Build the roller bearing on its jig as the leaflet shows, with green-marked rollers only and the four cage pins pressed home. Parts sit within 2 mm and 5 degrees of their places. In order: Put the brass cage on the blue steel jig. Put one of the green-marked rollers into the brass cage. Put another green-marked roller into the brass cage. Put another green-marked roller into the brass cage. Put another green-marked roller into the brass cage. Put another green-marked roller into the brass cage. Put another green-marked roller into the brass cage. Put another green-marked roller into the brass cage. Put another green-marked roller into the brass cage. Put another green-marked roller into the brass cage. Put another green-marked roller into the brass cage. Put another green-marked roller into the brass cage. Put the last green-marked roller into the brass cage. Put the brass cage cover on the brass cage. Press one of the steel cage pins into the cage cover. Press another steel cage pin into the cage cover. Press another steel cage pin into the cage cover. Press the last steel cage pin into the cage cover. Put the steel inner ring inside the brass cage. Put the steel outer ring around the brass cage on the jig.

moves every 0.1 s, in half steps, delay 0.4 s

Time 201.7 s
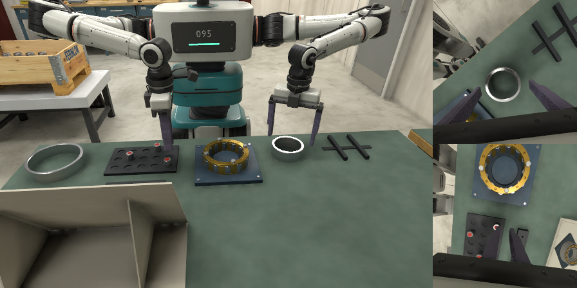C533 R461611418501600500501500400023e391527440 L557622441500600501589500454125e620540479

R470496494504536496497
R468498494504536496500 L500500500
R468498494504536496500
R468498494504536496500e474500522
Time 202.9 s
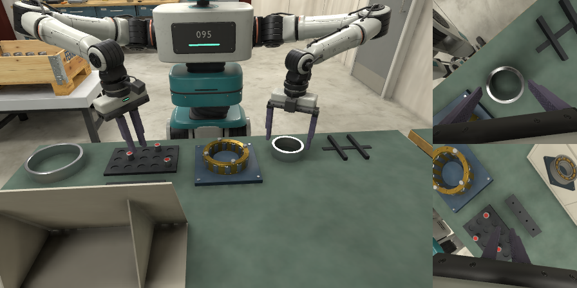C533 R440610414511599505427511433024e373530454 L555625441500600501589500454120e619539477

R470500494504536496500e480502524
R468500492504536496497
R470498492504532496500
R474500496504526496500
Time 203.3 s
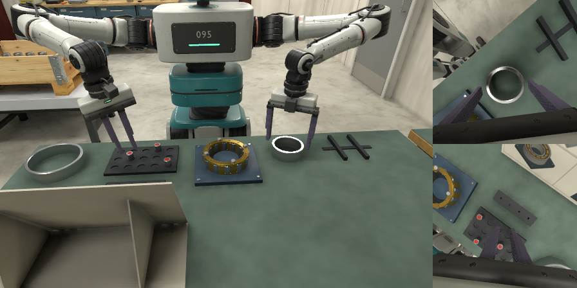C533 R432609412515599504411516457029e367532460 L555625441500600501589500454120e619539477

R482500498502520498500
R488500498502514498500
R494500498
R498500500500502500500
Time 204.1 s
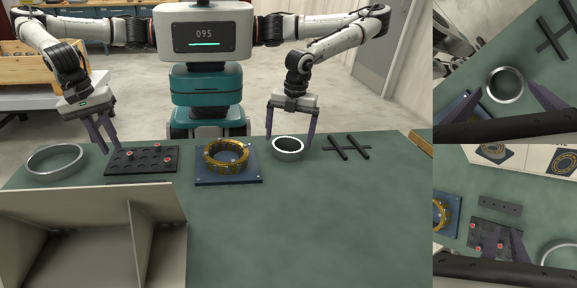C533 R424609411521598502403521487026e362534466 L555625441500600501589500454120e619539477

L502510502
L500512500
L500510500
L502506500
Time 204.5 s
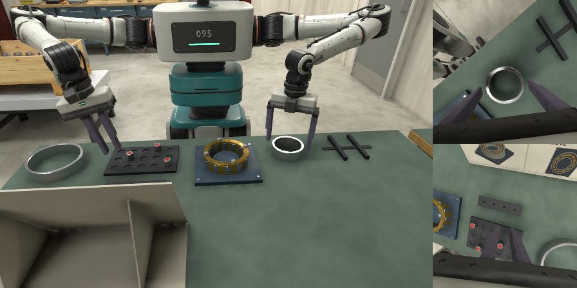C533 R424609411521598502403521487026e362534466 L556626441500600501589500454120e619539477

L500504500
L500502500
hold
L500500500500500500460
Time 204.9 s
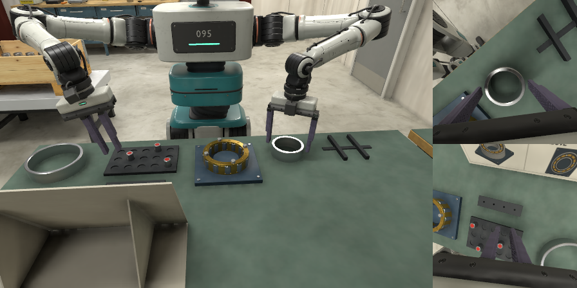C533 R424609411521598502403521487026e362534466 L556628441500600501589500454120e619540477

L500500500500500500460
L500500500500500500460
L500500500500500500460
L500500500500500500490
L500500500500500500490
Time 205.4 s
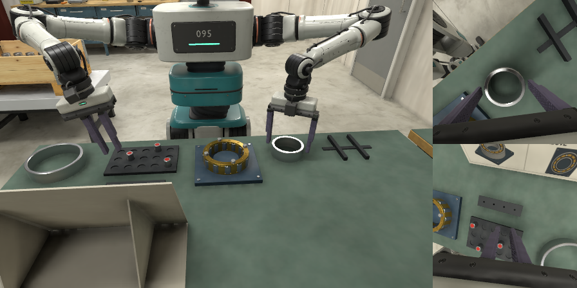C533 R424609411521598502403521487026e362534466 L556628441500600501589500454114e619540477

L500500500500500500490
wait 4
L500498500
L500496500
L500490500
L500486500
L500484498
L500484500
L500486500
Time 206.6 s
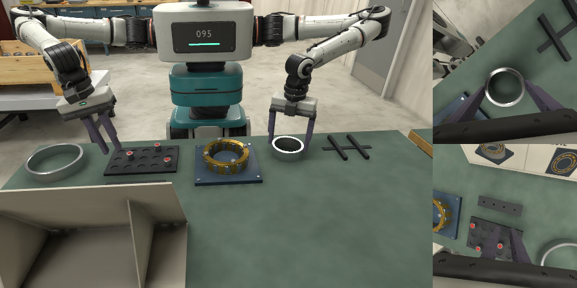C533 R424609410521598502403521487026e362534466 L556628441500600501589500454105e619540477

L498484500
L498486500
hold
hold
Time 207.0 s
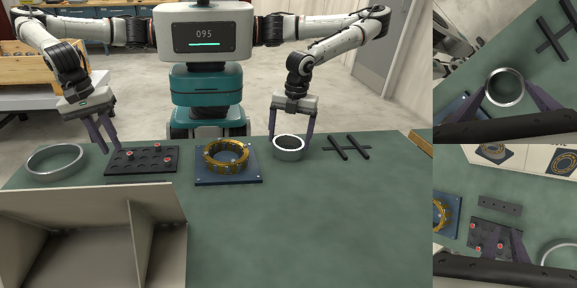C533 R424609410521598502403521487026e362534466 L556626441500600501589500454105e619539478

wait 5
L500490502
L500484502
L498474500
L498462500
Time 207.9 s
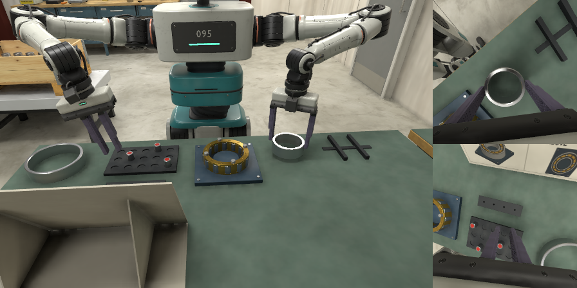C533 R424609411521598502403521487026e362534466 L556625441500600501589500454105e619539478

L498450500
L496442500
L480442494
L462450490
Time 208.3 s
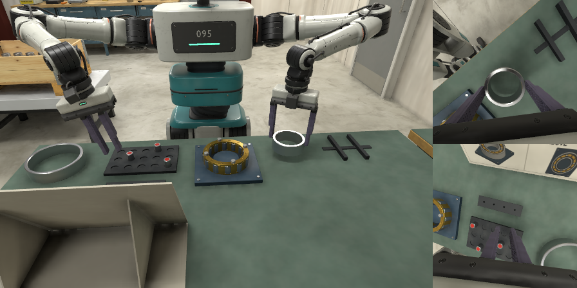C533 R424609410521598502403521487026e362534466 L556620442500600501589500454105e620538479

L444470483e467460448
L434486481
L432492479
L432494481
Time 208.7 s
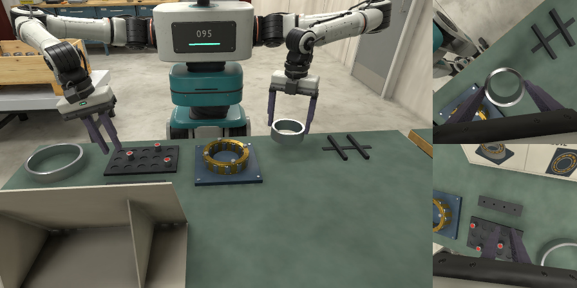C533 R424609411521598502403521487026e362534466 L552609441500600501589500454105e617533476

L432494481e445476441
L430494481
L430494481
L430496481e438486453
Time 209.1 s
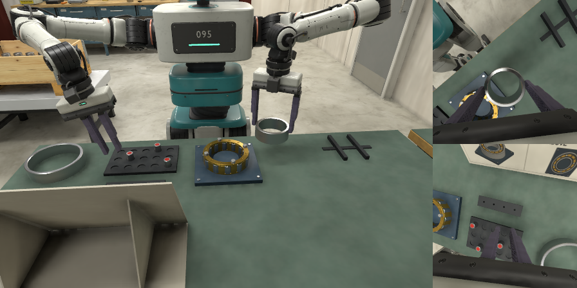C533 R424609410521598502403521487026e362534466 L537607436501600501589500454105e606526461

L432494481
L434494481
L440494485
L448494487e452492477
